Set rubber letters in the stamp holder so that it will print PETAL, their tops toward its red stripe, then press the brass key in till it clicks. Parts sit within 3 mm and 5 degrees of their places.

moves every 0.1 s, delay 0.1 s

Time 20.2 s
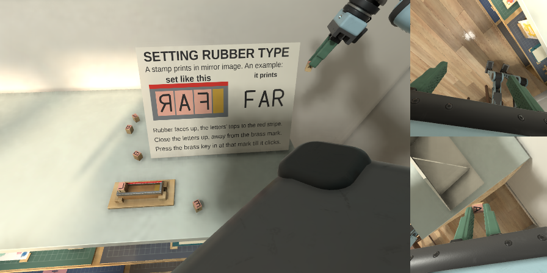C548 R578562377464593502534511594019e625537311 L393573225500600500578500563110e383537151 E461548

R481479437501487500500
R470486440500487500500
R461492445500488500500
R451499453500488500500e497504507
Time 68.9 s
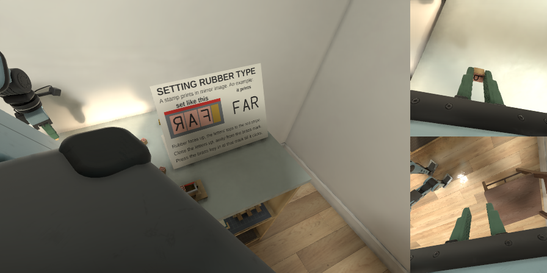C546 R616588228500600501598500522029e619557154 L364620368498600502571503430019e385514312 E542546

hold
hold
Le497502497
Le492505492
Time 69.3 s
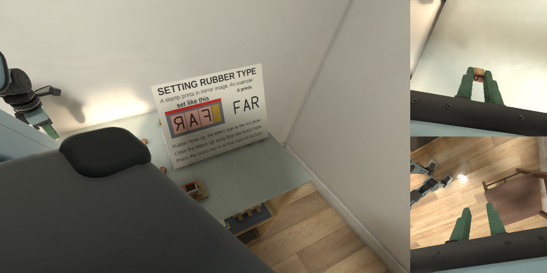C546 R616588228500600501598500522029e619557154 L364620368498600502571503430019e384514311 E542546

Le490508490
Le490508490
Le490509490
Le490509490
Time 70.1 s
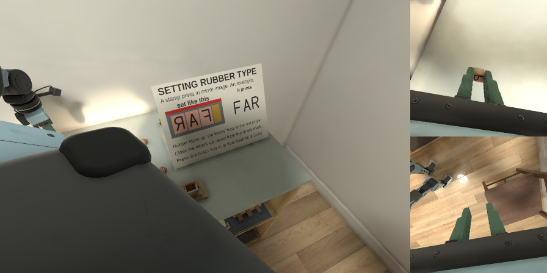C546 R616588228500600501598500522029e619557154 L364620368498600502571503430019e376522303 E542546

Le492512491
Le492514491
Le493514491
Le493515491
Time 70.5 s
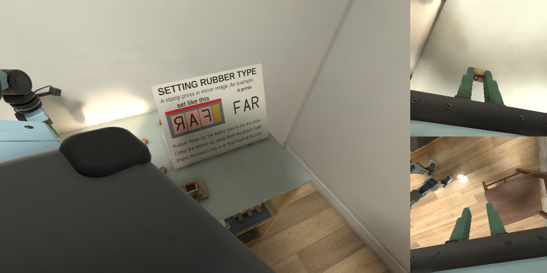C546 R616588228500600501598500522029e619557154 L364620368498600502571503430019e373527300 E542546

Le493516490
Le494516492
Le496514494
hold
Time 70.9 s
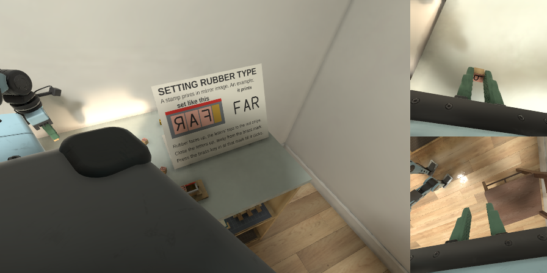C546 R616588228500600501598500522029e619558154 L364620368498600502571503430019e370535296 E542546

hold
hold
hold
L514498495500501500500e498499494
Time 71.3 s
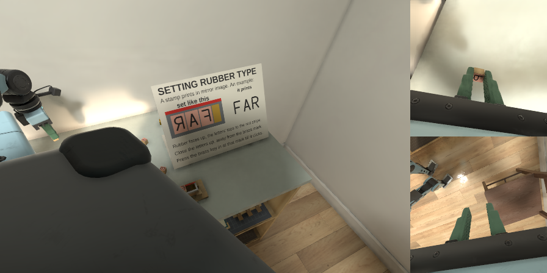C546 R616588228500600501598500522029e619557154 L364620368498600502571503430019e370535295 E542546

L531495490500502500500e497495490
L546492484500503500500e497491488
L557491481499504499500e498491490
L563492480499505499500e500492496
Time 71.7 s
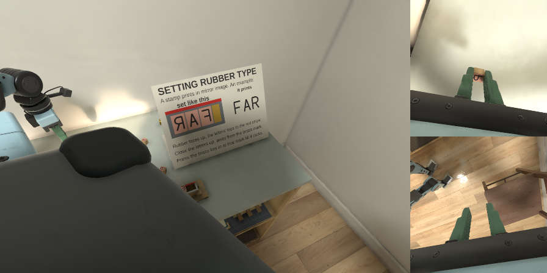C546 R616588228500600501598500522029e619557154 L382617362498600503568503427019e369532291 E542546

L565492480499506499500e501495501
L564491480499506499500e502498505
L563491479499506499500e503500509
L563491480499506500500e505503517
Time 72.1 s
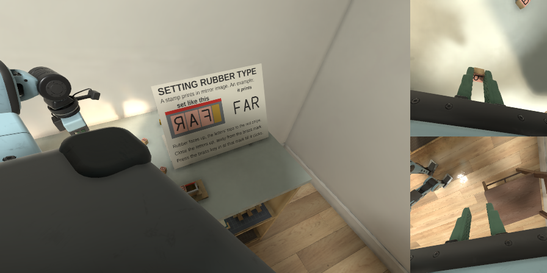C546 R616588228500600500598500522029e619557154 L410613353498600502561502421019e370530292 E542546

L564490481499506500500e507507523
L565490482499506499500e511510530
L564491481499506499500e515514535
L564492480499506499500
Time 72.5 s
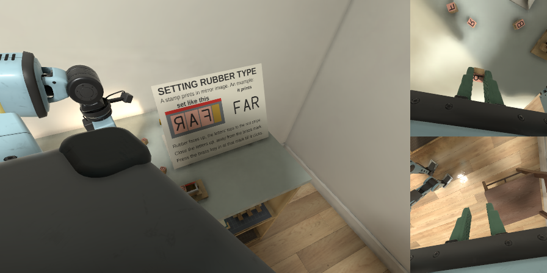C546 R616588228500600501598500522029e619557154 L438609345499600501554502416019e374535305 E542546

L564495478499506499500
L563500478499506499500
L561506478500506499500
L559513477500506500500
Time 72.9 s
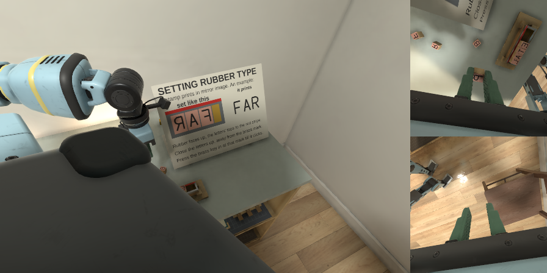C546 R616588228500600500598500522029e619557154 L465608335500600501546501411019e389544325 E542546

L557519477499506500500
L552526478499505499500e554527534
L544531480500504499500e548526524
L528531486500503499500e532522512
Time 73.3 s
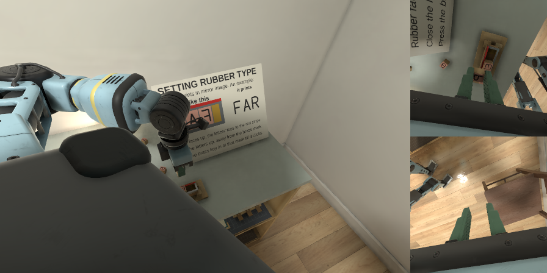C546 R616588228500600500598500522029e619557154 L487619326500600500539500408019e412557340 E542546

L512529492500502499500e515517503
L503520497e505509500
L501511499e502504500
hold
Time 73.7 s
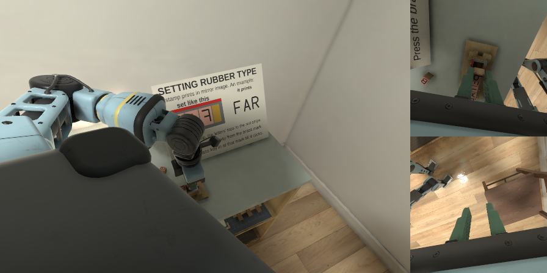C546 R616588228500600501598500522029e619557154 L491628323500600500537500407019e416562341 E542546

L500501500
hold
hold
L499502501
L498504501500499500500
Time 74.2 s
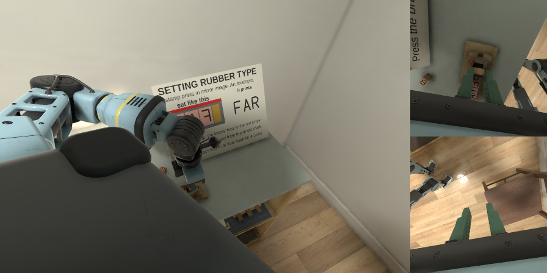C546 R616588228500600501598500522029e619557154 L490629324500600500537500407019e416562341 E542546

L497506500
L497507499
L497506499
L496505498
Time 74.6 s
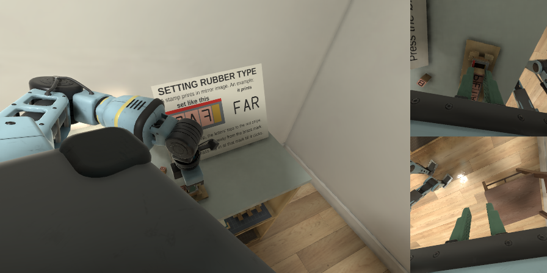C546 R616588228500600501598500522029e619557154 L489631323500600500538500408019e415563341 E542546

L497503498
L498502499
hold
hold
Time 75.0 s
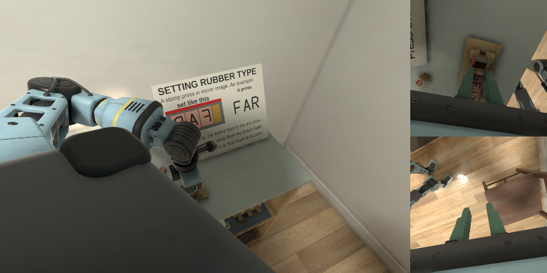C546 R616588228500600501598500522029e619557154 L488632323500600500538500408019e414563341 E542546

L500500500500500500514
L500500500500500500510
hold
hold
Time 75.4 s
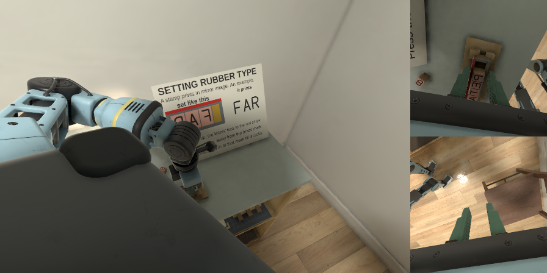C546 R616588228500600501598500522029e619557154 L488632323500600500538500408029e414563340 E542546

hold
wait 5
L500486501500500500509
L498473504
L485466512
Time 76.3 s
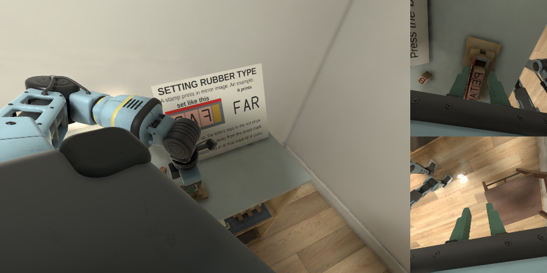C546 R616588228500600501598500522029e619557154 L488627324501600500538500408038e413560340 E542546

L471467521
L459471530500501501500
L454476535499503501500
L452478539499503500500
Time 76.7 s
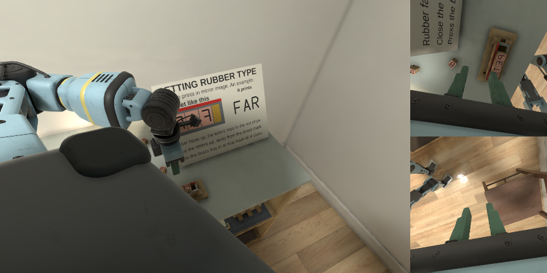C546 R616588228500600501598500522029e619557154 L472614336500600500536500407038e396549331 E542546

L453478539500503500500
L453479539501503500500
L454480540500503500500e478489475
L456484543500503501500
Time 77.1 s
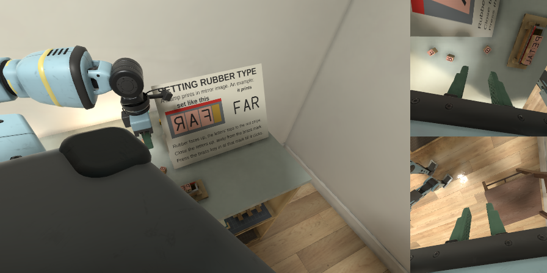C546 R616588228500600501598500522029e619557154 L452605353501600500532499405038e383540319 E542546

L460490547500503501500
L467499553500503501500
L476507557501504500500
L490518558
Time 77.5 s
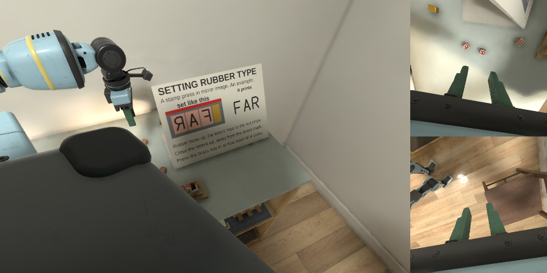C546 R616588228500600501598500522029e619557154 L437603375501600499528499404038e384541320 E542546

L502527556501502501500
L515534551501502501500
L523538546
L526539542
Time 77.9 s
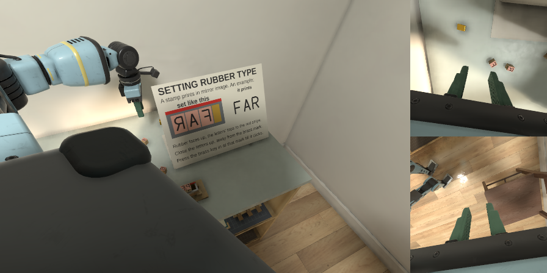C546 R616588228500600501598500522029e619557154 L441616397501600499526499403038e399550334 E542546

L523538537
L517532527
L511525516
L506517507e514505506
